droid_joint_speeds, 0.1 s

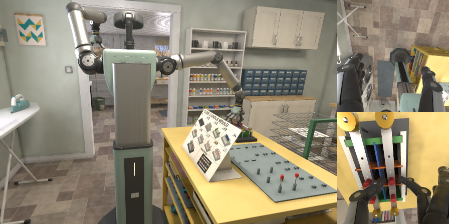R joints 8 106 -93 69 -3 38 -1, 81 -809 939, 3 4 -100, 3 100 4, 27, tips 0 -25 145, 23 98 133, 0 20 147, -23 96 134. L joints 159 16 -143 85 -83 65 -140, 503 222 1435, 0 0 -100, 0 -100 0, 126, tips 0 76 145, 23 -74 147, 0 -74 147, -23 -74 147. Torso joints 864. Base. Camera -1236 81 1432, 93 -24 -26, -25 -97 3

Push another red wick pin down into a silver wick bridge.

[-0.02, 0.18, 0.05, 0.14, -0.03, 0.04, -0.02, 0.81, 0.000, 0.000, 0.000, 0.000, 0.012, -0.006, 0.000, 0.000, 0.000, 0.000, 0.017, -0.018, 0.00, 0.01, 0.00, 0.01, 0.00, 0.00, 0.00, 0.00, 0.000, 0.000, 0.000, 0.000, 0.000, 0.000, 0.000, 0.000, 0.000, 0.000, 0.000, 0.000, 0.001, 0.000, 0.000, 0.00]
